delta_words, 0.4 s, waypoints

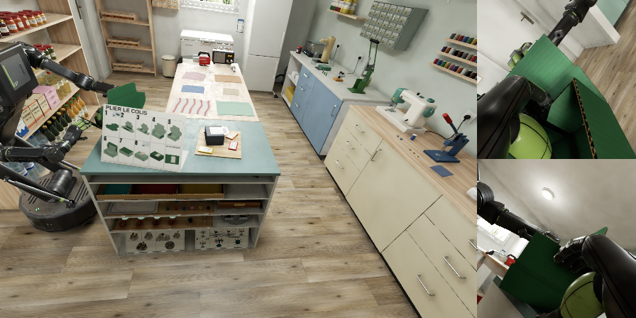R -789 785 1088, 24 41 88, 11 -91 39, 75, tips 15 1 125, 21 92 125, 4 92 125, -12 92 122, -28 94 108. L -739 807 1201, 0 93 -36, 39 33 86, 59, tips 15 15 121, 21 -58 125, 4 -60 125, -13 -62 122, -28 -77 109. Base. Camera 1701, 8 63 77, 99 -12 0

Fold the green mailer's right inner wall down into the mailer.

R right 14 up 19 away 25 tipaway 0 open 1t500500500i500500500m500501500r500500500l500500500 L right 1 up 4 away 3 tipnear 8 tipleft 4 close 2t502497501i500500500m500500500r500502498l500500500
